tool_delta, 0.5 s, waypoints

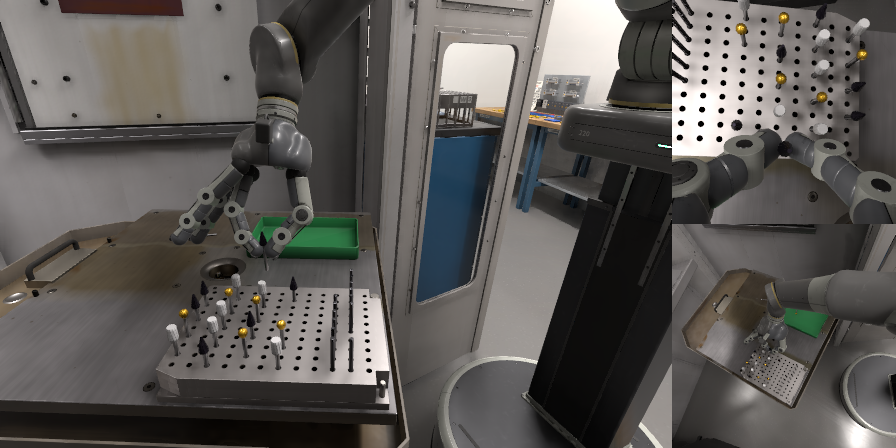R -104 233 449, -9 89 -45, -100 -8 4, 0, tips 0 -14 175, 30 109 169, 0 10 177, -30 108 169. Base. Camera 359, 0 41 91, 100 0 0

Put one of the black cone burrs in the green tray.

R456505478496479500499t500503499i500494504m500495499r500493505 B500500500
